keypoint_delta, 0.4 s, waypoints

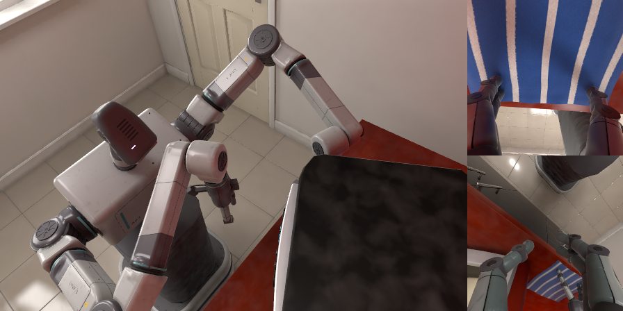R -86 814 457, 10 99 1, -8 0 100, 34, tips 0 -27 146, 12 25 147, -12 25 147. L 189 943 581, 0 100 0, -63 0 -78, 126, tips 0 75 145, 12 -75 146, -12 -74 146. Camera 1868, -7 78 62, 100 9 0

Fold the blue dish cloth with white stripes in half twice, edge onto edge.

R500500500t500500500i500500500m500500500 L501488501503499507491501493t500491500i500510500m500510500
